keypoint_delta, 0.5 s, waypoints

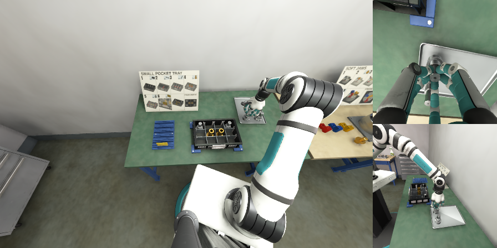R 459 721 549, 1 100 0, 70 0 72, 18, tips 0 -17 147, 17 -5 146, 10 14 146, -10 14 147, -16 -5 146. Base. Camera 799, 0 85 53, 100 0 0

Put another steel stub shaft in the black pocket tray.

R495409496509500511487500490t500518490i477507485m486481485r514481485l522506486
